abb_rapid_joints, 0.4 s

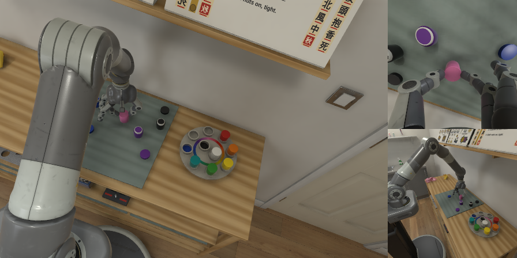R joints -6 45 8 95 -21 47 -108, 633 118 63, 0 -1 -100, -41 91 -1, 35, tips 0 -29 175, 30 95 176, 0 29 177, -30 95 175. Torso joints 805. Base. Camera 85 -201 926, 57 1 -82, 29 -94 19
MoveAbsJ [-6.0,45.5,7.7,94.9,-21.3,46.7,-108.1], vmax, fine, tool0;
g_MoveTo 34.5;
Set_thumb [0.0,-29.2,174.8];
Set_index [30.3,94.8,175.6];
Set_middle [0.0,28.6,177.4];
Set_ring [-30.3,95.3,175.5];
Set_torso [805.0];
Set_base [0.0,0.0,0.0];

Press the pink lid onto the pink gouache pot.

MoveAbsJ [-6.0,45.6,7.8,94.9,-21.3,46.9,-108.1], vmax, fine, tool0;
g_MoveTo 37.5;
Set_thumb [0.0,-31.7,175.1];
Set_index [30.3,94.7,175.6];
Set_middle [0.0,30.4,177.7];
Set_ring [-30.3,95.9,175.2];
